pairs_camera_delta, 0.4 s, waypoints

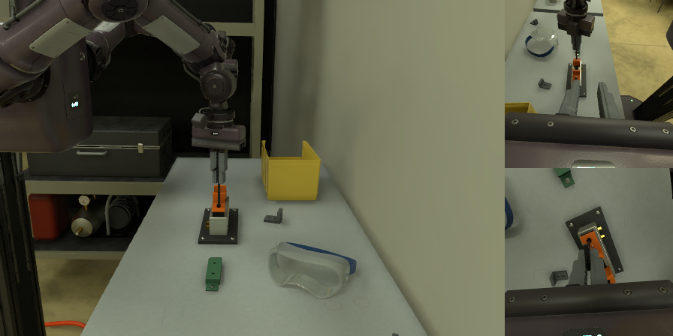R -76 22 974, -2 96 28, -95 -10 28, 4. L -106 -222 1206, -6 73 -68, -100 -4 4, 24. Base. Camera 460, 2 -95 -30

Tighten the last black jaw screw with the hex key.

R: position x=+0 y=+2 z=+1 rotation rx=-0.2 ry=+7.4 rz=+2.4 grip=-4 | L: position x=+0 y=-1 z=+0 rotation rx=+0.1 ry=-0.2 rz=-0.2 | base forward=+0 left=+1 turn_left=+0.0
